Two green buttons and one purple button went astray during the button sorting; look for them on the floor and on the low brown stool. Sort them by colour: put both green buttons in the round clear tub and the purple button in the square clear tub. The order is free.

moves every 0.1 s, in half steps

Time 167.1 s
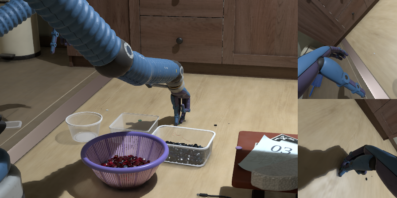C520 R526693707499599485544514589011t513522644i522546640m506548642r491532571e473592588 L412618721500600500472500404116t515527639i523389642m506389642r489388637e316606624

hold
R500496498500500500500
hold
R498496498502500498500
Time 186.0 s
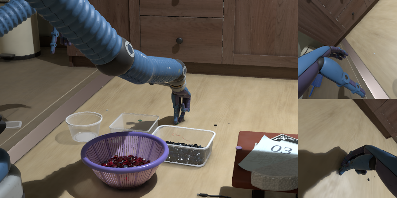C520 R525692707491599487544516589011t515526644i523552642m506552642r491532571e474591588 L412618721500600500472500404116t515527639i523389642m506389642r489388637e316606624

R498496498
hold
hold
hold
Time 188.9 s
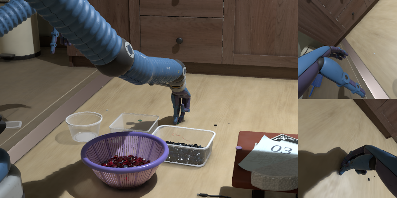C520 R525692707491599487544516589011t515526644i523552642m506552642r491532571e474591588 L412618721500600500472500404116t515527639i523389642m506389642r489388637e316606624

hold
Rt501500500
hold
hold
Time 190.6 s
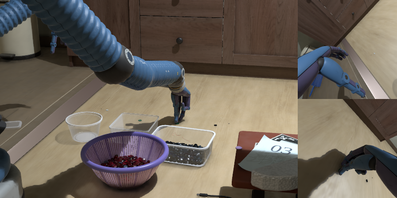C520 R526691708496600495544506590011t514527644i523553642m506552642r491532571e474595583 L412618721500600500472500404116t515527639i523389642m506389642r489388637e316606624

hold
hold
hold
R498498500
hold
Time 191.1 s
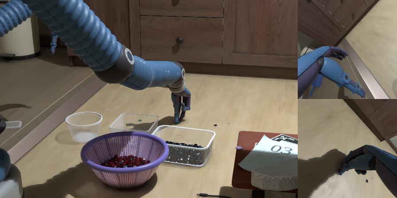C520 R526691709496600496544506590011t514527644i523552642m506552642r491532571e474595583 L412618721500600500472500404116t515527639i523389642m506389642r489388637e317606624

R498498500
hold
Rt501500500
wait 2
R500496500
R500498500t501499500
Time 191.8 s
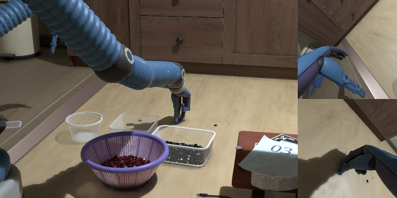C520 R526691709496600495544506590011t515526644i523552642m506552642r491532571e473595584 L412618721500600500472500404116t515527639i523389642m506389642r489388637e316606624

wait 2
Rt499500500
hold
Rt498500500
Rt498501500
hold
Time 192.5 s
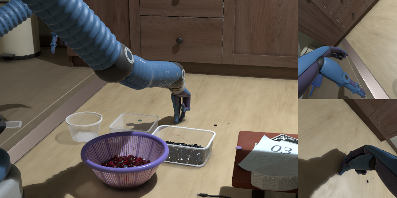C520 R526692709496600495544506590011t514526644i523552642m506552642r491532571e473594584 L412618721500600500472500404116t515527639i523389642m506389642r489388637e316606624

R498498498t500501500
Rt501501500
Rt502501500
R500498498t503501500
Rt504500500
hold
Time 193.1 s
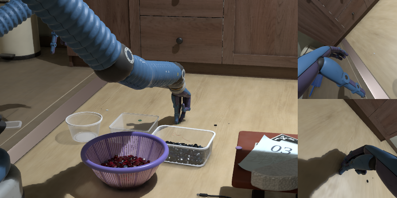C520 R526692709496600495544506590010t516527644i523552642m506552642r491532571e473594584 L412618721500600500472500404116t515527639i523389642m506389642r489388637e317606624

hold
Rt499498500
Rt497498500
R498500500t495497500
R498502498t494498500
hold
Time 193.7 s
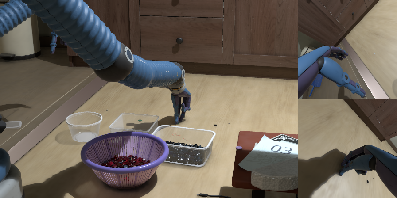C520 R526692709496600495544506590013t513524644i523552642m506552642r491532571e473594584 L412618721500600500472500404116t515527639i523389642m506389642r489388637e316606624

R499502496t499501500
Rt503504500
Rt506506500
Rt508507500
R498502500498500502500t509507500
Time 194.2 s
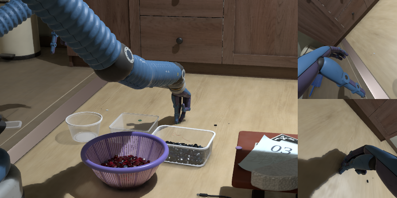C520 R526692709496600495544506590008t518529644i523552642m506552642r491532571e473594584 L412618721500600500472500404116t515527639i523389642m506389642r489388637e317606624

R500502500491500504500t506503500
R500502500489500504500t501499500
R498500500493500503500t495495500
Rt490492500
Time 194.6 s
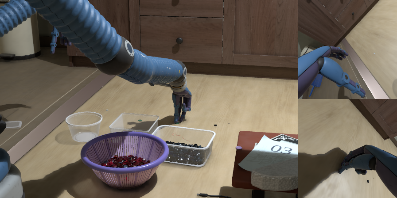C520 R526692709493599489544513589009t517528644i523552642m506552642r491532571e474591589 L412618721500600500472500404116t515527639i523389642m506389642r489388637e317606624

Rt486490499
Rt488491499
R498498498498500500500t495497500
R498498498496500501500t506504500i500500501
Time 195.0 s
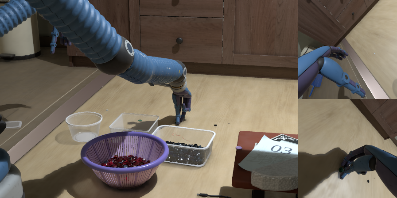C520 R526692709493599489544513589018t505519644i523552642m506552642r491532571e473591590 L412618721500600500472500404116t515527639i523389642m506389642r489388637e317607624

R498498500495500503500t509507501i500500502
R498498498t508506500i500501502
hold
R499500496498500500500i501504501
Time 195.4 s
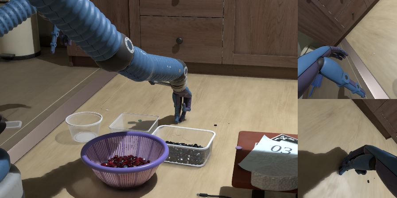C520 R526692709491599487544515589010t515527644i523551643m506552642r491532571e473589592 L412618721500600500472500404116t515527639i523389642m506389642r489388637e317606624

Ri501505500
Rt501499500
R499496496t501498500i502506500
R498488498t501497500i502505502
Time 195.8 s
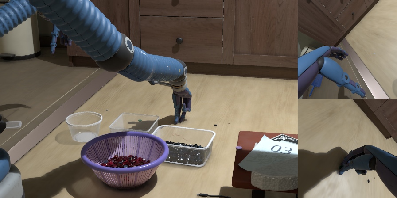C520 R526692709491599486544516589012t516526644i524554641m506552642r491532571e473589592 L412618721500600500472500404116t515527639i523389642m506389642r489388637e317607624

R499486504498500500500t500498500i501504503
R500488512493500496500t499500500i499499502
R499490516491498496500i498496499
R499492514i499495498
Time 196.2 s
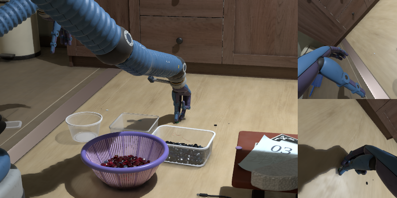C520 R526691711493598482543519588012t515526644i523554643m506552642r491532571e473585597 L412618721500600500472500404116t515527639i523389642m506389642r489388637e317606624

R500496508t500501500
Ri500499500
hold
hold
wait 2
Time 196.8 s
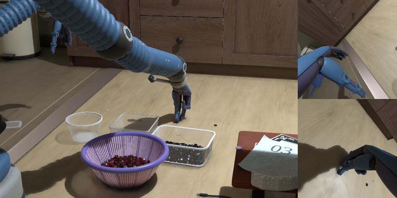C520 R526691712493598482543519588011t515526644i523552643m506552642r491532571e472582601 L412618721500600500472500404116t515527639i523389642m506389642r489388637e317606624

Rt500497500i499494498m500497500
hold
hold
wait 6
Rm500497498
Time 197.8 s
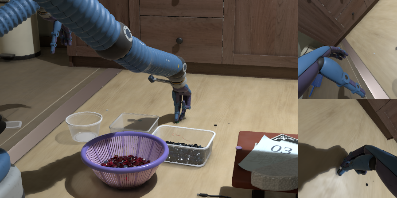C520 R526691712493598482543519588009t515524644i522546641m506549642r491532571e472582601 L412618721500600500472500404116t515527639i523389642m506389642r489388637e317606624

hold
hold
hold
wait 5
R498498500494500499500
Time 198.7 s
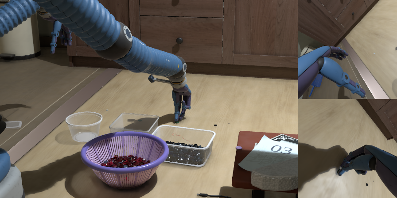C520 R526691712493598481543520588008t515524644i522546641m506546640r491532571e472582601 L412618721500600500472500404116t515527639i523389642m506389642r489388637e317606624

R498498500488500498500
R496492499490500498500
R495494493
hold
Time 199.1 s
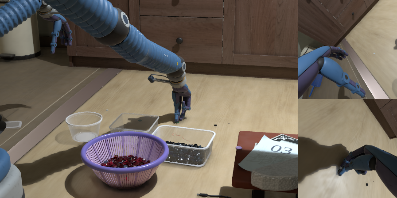C520 R526692713494597476543525587008t515523644i522546641m506546640r491532571e470574610 L412618721500600500472500404116t515527639i523389642m506389642r489388637e317606624

R497492493
Rt500499500
hold
R495490493500500500500
hold
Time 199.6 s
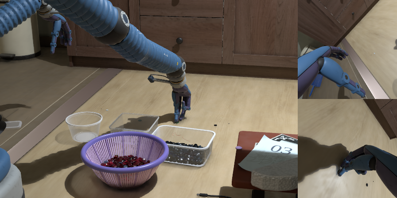C520 R526692713494597476543525587009t515523644i522546641m506546640r491532571e470574611 L412618721500600500472500404116t515527639i523389642m506389642r489388637e316606624

R497492493t500501500
R496486501e485430564
R493490493t500502500i501501500e484436558
Rt500503500e490478520 L498496500
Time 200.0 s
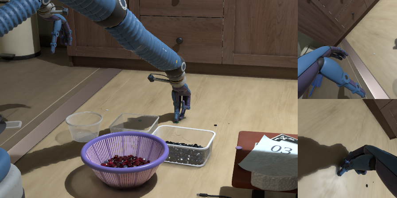C520 R526692713494597476543525587008t515524644i523546640m506546640r491532571e468563620 L412618721500600500472500404116t515527639i523389642m506389642r489388637e317606624

Rt500501500e500514492
Rt500499500e500518490
R495490493 L500496500
Rt501499500
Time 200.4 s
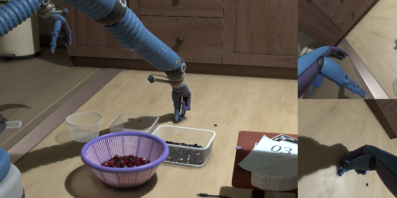C520 R526692713494597475543525587008t514523644i523546640m506546640r491532571e468561622 L412618721500600500472499404116t515527639i523389642m506389642r489388637e316607624

R495492493500500500500t501499500i499500500
R496496487
R497490495
Rt499501500
Rt499502500
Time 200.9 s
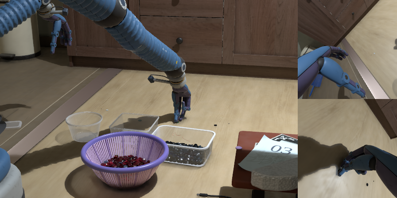C520 R526693712494597475543525587009t515522644i522546640m506546640r491532571e468562621 L412618721500600500472500404116t515527639i523389642m506389642r489388637e317606624

R495492493t498503500e502524482
R495494493e503532476
R498514469496502499500t500503500i501500500e511582433
R496494489502500498500t501504500e510584429
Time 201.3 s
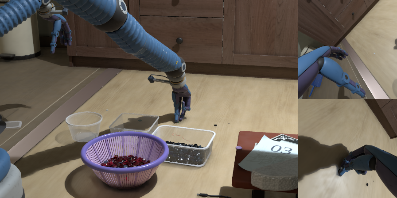C520 R526693712494596474544526586007t514523644i522545639m506546640r491532571e469569615 L412618721500600500472500404116t515527639i523389642m506389642r489388637e317606624

R491492492t502503500i501502501e506556450
R489492496t504503500i501505503m500502501e498524479
R492494488t504500500i501506503m500501500e498516487
Rt504497500i501505503e497508495
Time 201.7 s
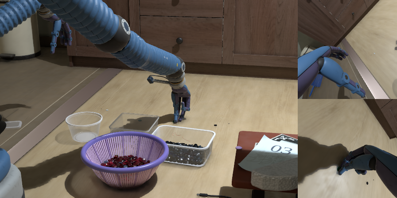C520 R526692711494597476543524587006t517526644i523547640m506547640r491532571e471579605 L412618721500600500472500404116t515527639i523389642m506389642r489388637e317606624

R495496493t500496500i500504503
Rt498497500i500503503
Rt497499500i500502502
Ri501501501
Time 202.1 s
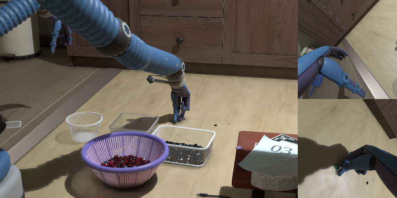C520 R525692711494597476543524587009t516523644i522547642m506547640r491532571e471581603 L412618721500600500472500404116t515527639i523389642m506389642r489388637e317607624

R497494493i501501499
R497486493i501501498
R494480501502500502500i501501498
R490480510507502505500i500499499
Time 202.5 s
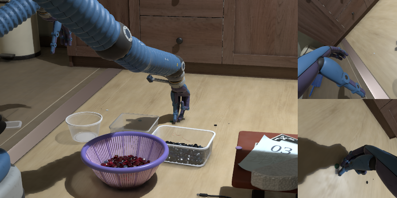C520 R525691711493597477543524587009t515523644i523547639m506547640r491532571e472583601 L412618721500600500472500404116t515527639i523389642m506389642r489388637e317607624

R485486513511502508500
R484496509510504510500i499499501
R486498509509502508500
R491498504
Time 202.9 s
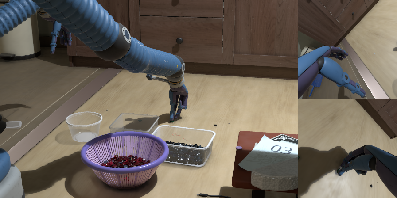C520 R522691714487598483543521588008t515523644i522546640m506547640r491532571e471583601 L412618721500600500472500404116t515527639i523389642m506389642r489388637e317607624

hold
R499496496
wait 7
Rm500502502
hold
Rm500502502
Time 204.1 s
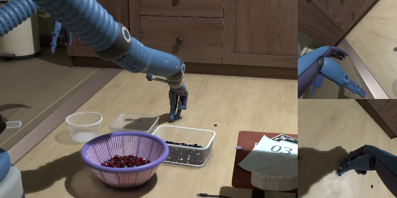C520 R521691714487598484543521588010t515523644i522546640m506549642r491532571e471583601 L412618721500600500472500404116t515527639i523389642m506389642r489388637e317607624

hold
hold
hold
R496492497
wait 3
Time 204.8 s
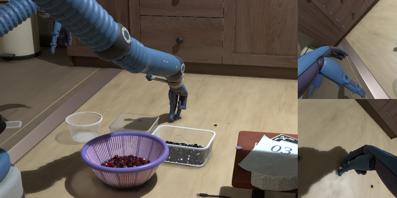C520 R521691714487598484543521588010t515523644i522546640m506549642r491532571e471583601 L412618721500600500472500404116t515527639i523389642m506389642r489388637e317607624

R498494500493498493500
R496494501488498487500
R495492503492498490500
hold
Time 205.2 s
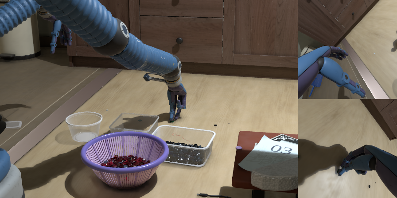C520 R521691714493597478543523587010t515523644i522546640m506549642r491532571e470580605 L412618721500600500472500404116t515527639i523389642m506389642r489388637e317607624

R496494497
hold
R497494495
hold
hold
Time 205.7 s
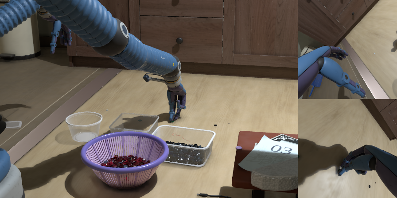C520 R521692714493597478543523587010t515523644i522546640m506549642r491532571e469581605 L412618721500600500472500404116t515527639i523389642m506389642r489388637e317607624

R498494498
hold
hold
hold
R499494496
